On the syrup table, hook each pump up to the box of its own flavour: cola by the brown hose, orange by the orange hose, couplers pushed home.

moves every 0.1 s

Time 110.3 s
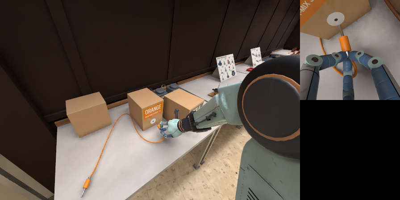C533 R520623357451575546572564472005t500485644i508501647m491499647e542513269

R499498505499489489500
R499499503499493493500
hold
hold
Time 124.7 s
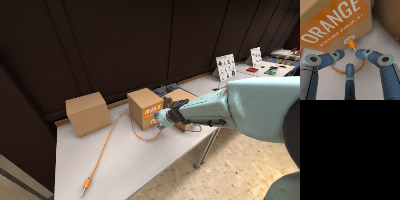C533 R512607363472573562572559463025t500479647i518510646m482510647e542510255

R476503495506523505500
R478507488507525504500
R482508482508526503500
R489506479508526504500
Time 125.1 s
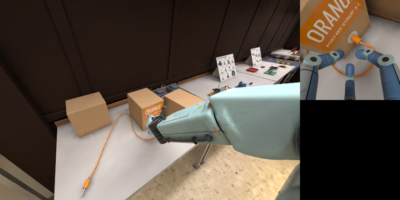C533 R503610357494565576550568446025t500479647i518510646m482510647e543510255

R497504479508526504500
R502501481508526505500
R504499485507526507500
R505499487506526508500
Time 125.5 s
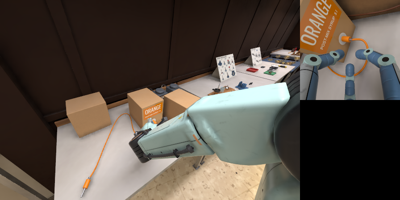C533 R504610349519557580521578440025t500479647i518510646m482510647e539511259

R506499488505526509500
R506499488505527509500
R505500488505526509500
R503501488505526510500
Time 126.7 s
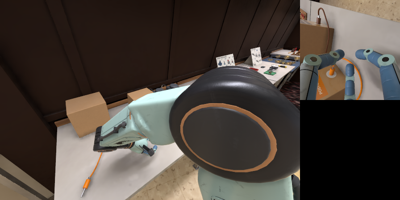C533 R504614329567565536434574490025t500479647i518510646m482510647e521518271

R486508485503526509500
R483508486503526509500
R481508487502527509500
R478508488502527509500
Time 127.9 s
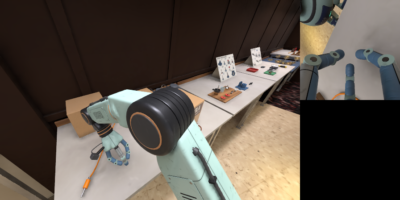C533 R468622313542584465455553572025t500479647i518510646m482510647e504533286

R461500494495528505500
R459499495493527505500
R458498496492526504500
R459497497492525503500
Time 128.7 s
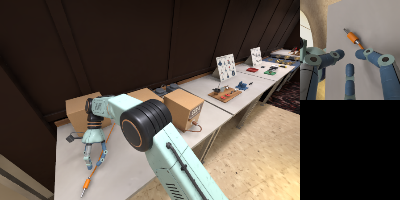C533 R435621309500574432501568574025t500479647i518510646m482510647e497546296

R487510495496508501500
R494508496498504501500
hold
hold
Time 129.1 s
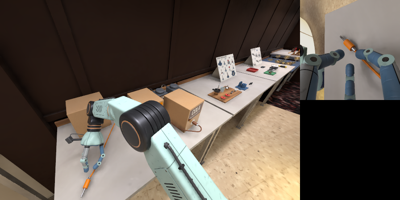C533 R433624308496572430505570572025t500479647i518510646m482510647e496548297

hold
R499506497500499500500
R498513493
R498516491500498500500
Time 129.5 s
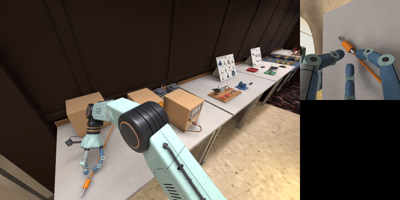C533 R432627306496572430504570571025t500479647i518510646m482510647e495549296

R499516491
R499514492
R500511493
R500508495
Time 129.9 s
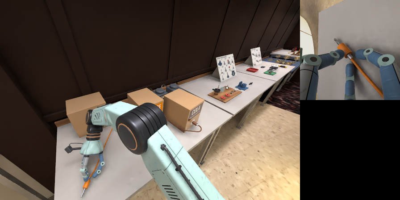C533 R432633303497572430503570572025t500479647i518510646m482510647e494550296

R500505497t500506500i496498501m505497500
R500504499i497499501m505498500
R499504499t500506500i496499501m505499500
R499504499t500501499i495499500m505499500
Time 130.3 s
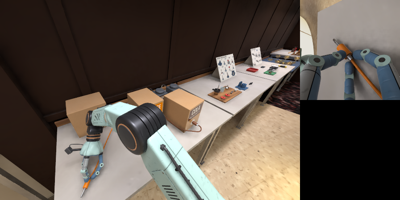C533 R432634303497572430503570572015t500483648i514506646m487506646e493550296

R500505499m505499500
R500506499i495499500m505499500
R500506499i496499500m501502500
R499506499t500506498i496500498m505499498
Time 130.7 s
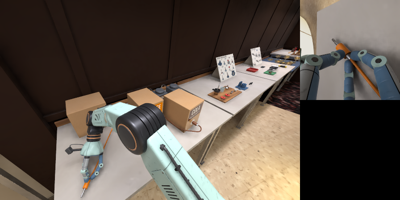C533 R432634303497571430503570571012t500480647i511503646m489503646e493550296

R499507499t500509497i493499497m508498497
Rm508498497
Ri494499497
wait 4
R500501498
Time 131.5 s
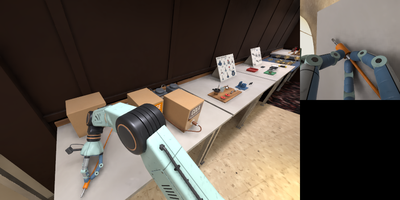C533 R432634303497571430503570571011t500480647i510503646m490503646e493551297

R500496498
R499492499
R499487500
R500481500
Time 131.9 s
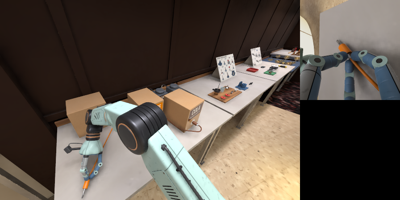C533 R432631302497572430503570572006t500488645i511504646m491504646e494549295

R500476500i493498497m507498496
R500474500
R500475500
R500484500
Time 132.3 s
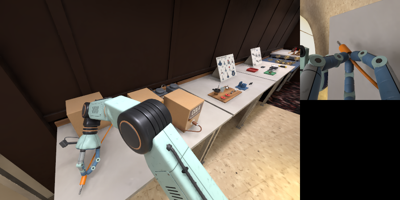C533 R432620302497572431503570572005t500488645i510504646m491503646e496545293

R500494500i493498497
hold
hold
R500500498500495500500
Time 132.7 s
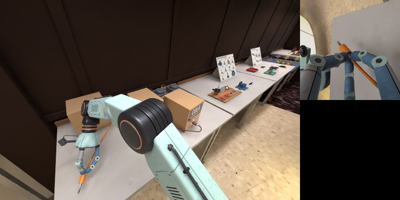C533 R432619302498572430502570572005t500488645i510504646m491503646e497544293

R501499496501491500500
R501498494501487500500
R502498492501485500500
R502498491501483500500
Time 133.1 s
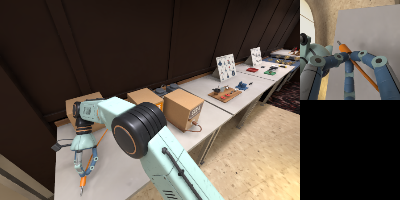C533 R433618299511573432488569572005t500488645i510504646m491503646e493546292

R503497491500482500500
R504497491500482500500
R504498492501482500500
R505498492501482500500
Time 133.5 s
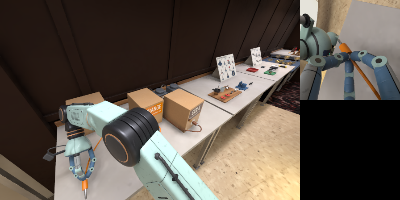C533 R435617296529574439468568566005t500488645i510504646m491503646e489549289

R506498492501481500500
R507498493500482500500
R508498493500482500500
R509498494500482500500
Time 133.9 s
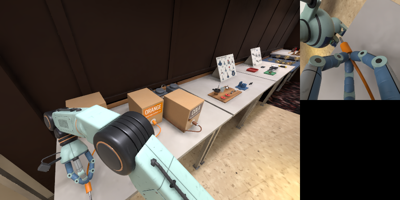C533 R439616293544574449451567556005t500488645i510504646m491503646e486548285

R510497494500482500500
R511497495500481500500
R513498496501482500500
R514498496500482500500
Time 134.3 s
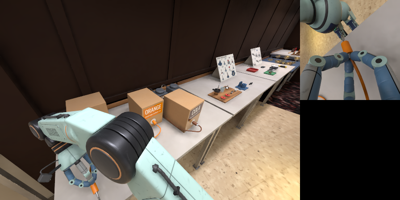C533 R444615291556574463438567541005t500489645i510504646m490503646e486545280

R515498497500482500500
R515498498500482500500
R516498499500481500500
R518498500500481500500
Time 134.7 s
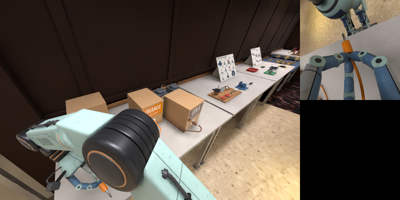C533 R452614291564574479429567522005t500489645i510504646m490503646e488540276

R519497502500482500500
R520497503501482500500
R521498504501482500500
R523498505500482500500
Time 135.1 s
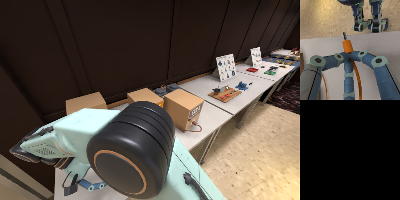C533 R461613293567574497426567503005t500489645i510504646m490503646e494532272

R524497507500482500500
R527497510500482500500
R530497513500482500500
R534497516500482500500
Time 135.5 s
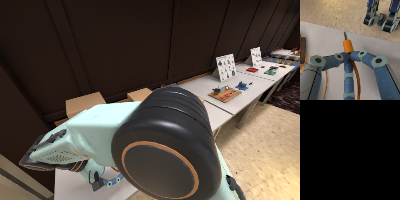C533 R473612298565574515428567482005t500489645i510504646m490503646e504524269

R537496519500483500500
R539497521500485500500
R539497522500487500500
R538497522501489500500
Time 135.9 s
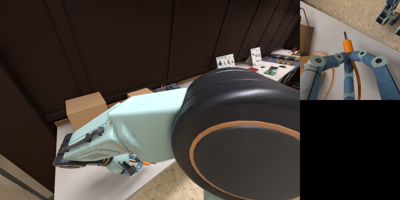C533 R490611308560575529433567467005t500489645i510504646m490503646e519517266

R536497521501491500500
R530498519500494500500
R522499515500496500500
R512499508
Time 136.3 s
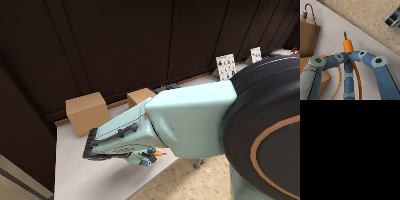C533 R501610315557575534436567461005t500489645i510504646m490503646e529513264

R504499502
hold
R500500500
hold
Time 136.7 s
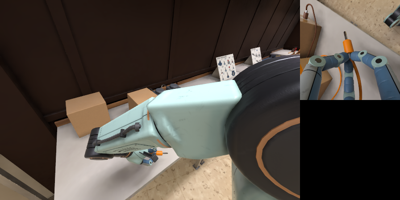C533 R502610315557574534436567462005t500489645i510504646m490503646e530513264

B500496500
B499491500
B498484500
B498478500
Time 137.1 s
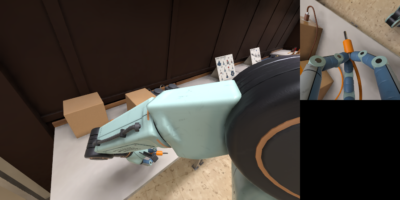C533 R502610315558574534436567462005t500489645i510504646m490503646e529513263

B498473500
B497469500
B497467500
B496466500
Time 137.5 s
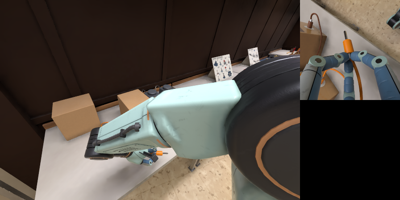C533 R502610315557574534436567462005t500489645i510504646m490502646e528513263

R500500500500499500500 B496465500
B497467500
B498469500
B498474500
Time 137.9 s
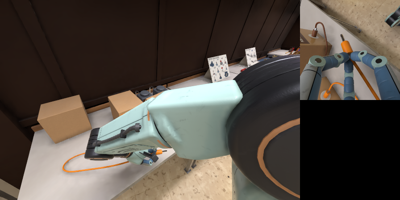C533 R502610315557574535437567461005t500489645i510504646m491502646e530513263

B498479500
B498484501
B499491501
hold
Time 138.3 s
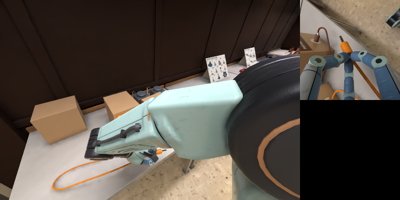C533 R501610315557574535436567461005t500489645i510504646m491502645e530513263

hold
hold
hold
hold
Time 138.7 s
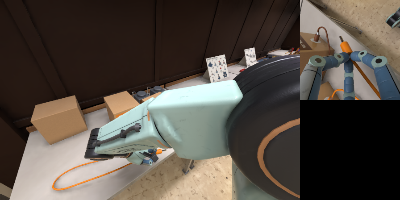C533 R502610315557574535437567461004t500489645i510504646m491502645e530513263

Rm507499497
hold
hold
R510499506500499500500
R520499513500498500500
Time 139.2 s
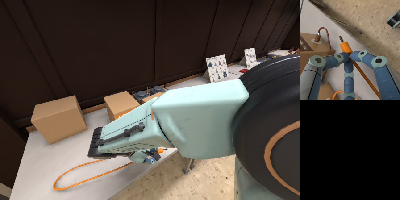C533 R503610316557574535437567461004t500489645i510504646m491502645e532513263

R529498518500497500500
R534497521500495499500
R539497525501494499500
R543497527501493499500
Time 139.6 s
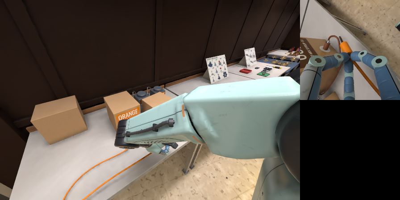C533 R520609327555574539441567456004t500489645i510504646m491502645e539511259

R545497528501492499500
R544498528501491499500
R545498528501490499500
R545498528501488499500
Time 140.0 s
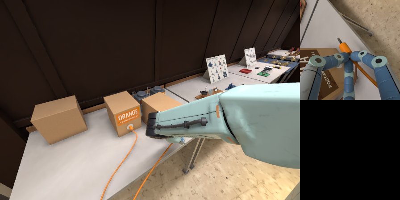C533 R537608338550573546447568450004t500489645i510504646m491502645e545509252

R544499528501486499500
R544500529502485499500
R541500527502484499500
R538501525501482499500
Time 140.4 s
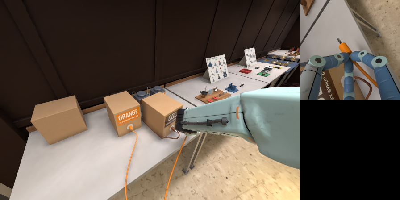C533 R558609352538572558461569439004t500489645i510504646m491502645e543509248

R535505522500481499500
R531508519499482500500
R526507518499482500500
R521504519501482500500
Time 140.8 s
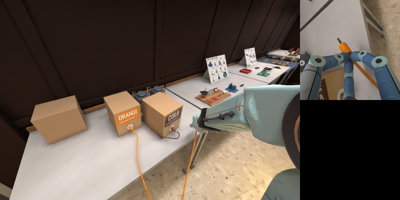C533 R570612360521573565480569430004t500489645i510504646m491502645e541510254

R517501521503482500500
R513498523505482500500
R510497524506482499500
R508497523506483499500
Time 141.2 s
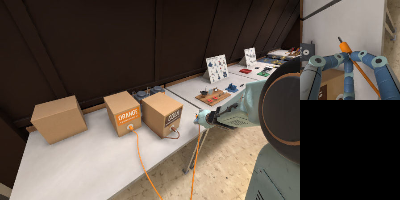C533 R575612370503568573499573432004t500489645i510504646m491502645e543511264

R506500522505483500500
R504503520504482500500
R502504520503482500500
R500504520503482501500
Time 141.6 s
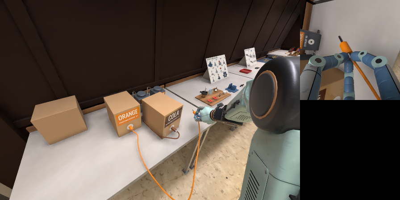C533 R576613379483565575517576438004t500489645i510504646m491502645e550515275

R498505520503482501500
R495506521503482501500
R491506523504482501500
R486507524504482502500
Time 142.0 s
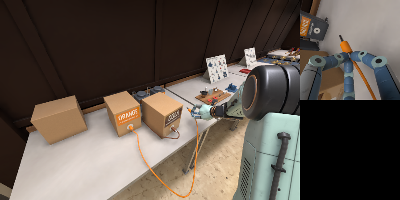C533 R572615389463561570532579448004t500489645i510504646m491502645e557521287

R478508526504483502500
R470509528504483502500
R464509530504485503500
R461509531503488503500
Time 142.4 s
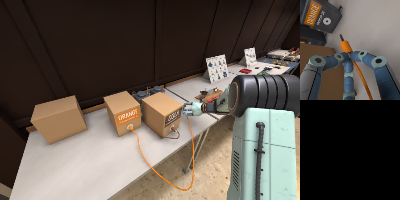C533 R558619401445556562540583461004t500489645i510504646m491502645e561530299

R460509532503491502500
R461508532502494501500
R464506530501497500500
R469505526501498500500
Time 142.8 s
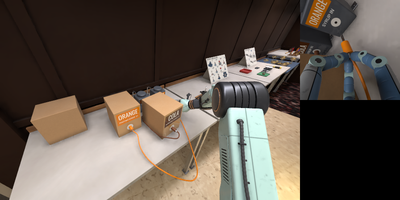C533 R544622413439555558542584465004t500489645i510504646m491502645e558538309

R476503521
R483502516
R491501509
R497500503
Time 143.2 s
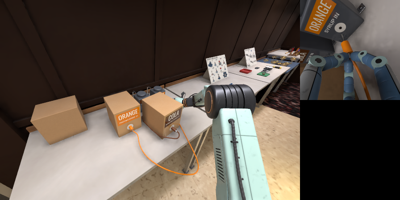C533 R536623420439554558543584466004t500489645i510504646m491502645e555542313

Rt500501500
hold
hold
R499500503501502500500i493497497m507499497
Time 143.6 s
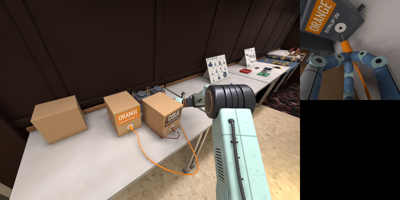C533 R536623420439554558542584467003t500490645i510504646m491502645e555542313

R498500505501503500500
R496500506500503501500
R496501507500504501500
Rm508499497
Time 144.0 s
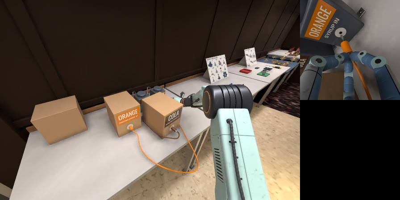C533 R535623423441553561540585465003t500490645i509504646m491502645e554542313

R500500501
Rt500501500
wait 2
Rt500501499i493498497m508499497
hold
Ri492497497
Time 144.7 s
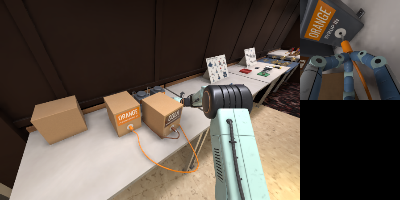C533 R535623423442553562540585465003t500490644i510504646m492502646e554542313

Rt500501500
hold
hold
Rt500502499i492497496
Rm509498496
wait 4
Rm508499496
hold
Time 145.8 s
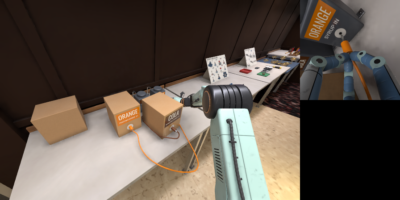C533 R535623423442553562540585465002t500490645i509503647m492501646e554542313

hold
hold
hold
hold
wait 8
